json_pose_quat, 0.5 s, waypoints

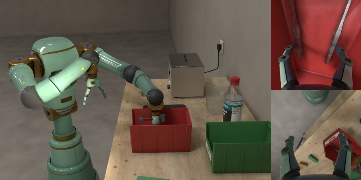R 357 -13 1095, 0 0 -100, 0 100 0, 83, tips 0 -50 96, 0 49 97. L 539 145 925, 14 -14 -98, -69 70 -20, 79, tips 0 45 96, 0 -45 97. Camera 1273 -592 1562, -70 61 -38, 67 74 -5
{"right": {"position": [0.357, -0.013, 1.095], "rotation": [0.001, 0.000, -1.000, 0.001], "gripper": 0.083, "thumb": [0.000, -0.050, 0.096], "index": [0.000, 0.049, 0.097]}, "left": {"position": [0.539, 0.145, 0.925], "rotation": [0.039, -0.379, 0.920, -0.093], "gripper": 0.079, "thumb": [0.000, 0.045, 0.096], "index": [0.000, -0.045, 0.097]}}

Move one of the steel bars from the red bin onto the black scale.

{"right": {"position": [0.357, -0.014, 1.094]}, "left": {"position": [0.538, 0.146, 0.922], "rotation": [0.035, -0.380, 0.920, -0.094], "gripper": 0.062, "thumb": [0.000, 0.035, 0.091], "index": [0.000, -0.034, 0.089]}}
